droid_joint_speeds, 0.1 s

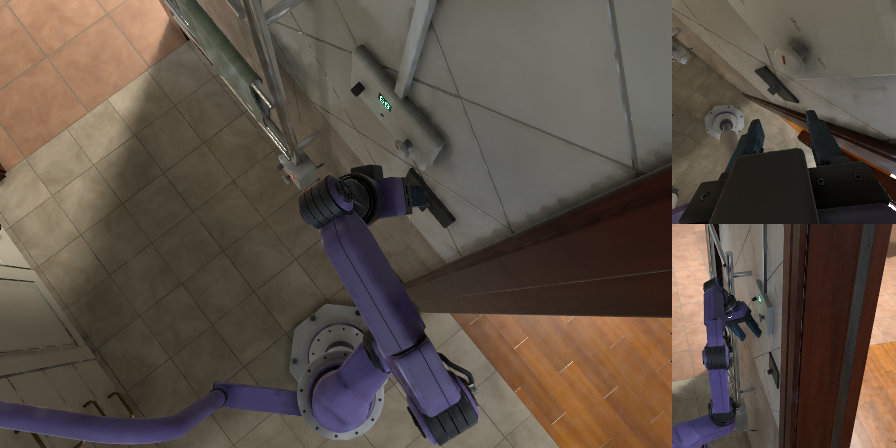R joints 33 -70 -18 102 -30 99 21, 327 -48 1271, 24 -44 -86, 15 -86 49, 56. Camera 157 18 2062, 16 3 -99, 11 -99 -1

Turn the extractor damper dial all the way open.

[-0.28, -0.25, -0.05, 0.33, -0.61, 0.09, 0.26, 0.40]
